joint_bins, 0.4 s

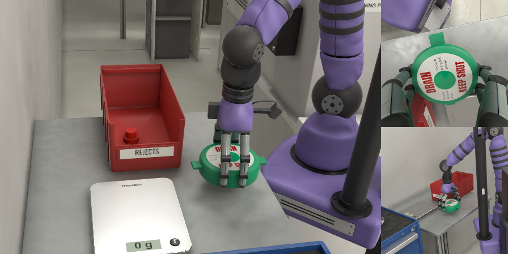R joints -8 6 66 127 -8 51 -47, 169 316 912, 0 0 -100, -59 81 0, 111, tips 19 -63 148, 18 64 147, -18 63 148, -18 -63 149. Torso joints 427. Camera -201 1101 1481, 44 -75 -50, -84 -54 6

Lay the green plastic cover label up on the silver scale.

74 184 102 70 80 159 170 195 128 128 128 128 128 128 128 128 128 128 128 128 128
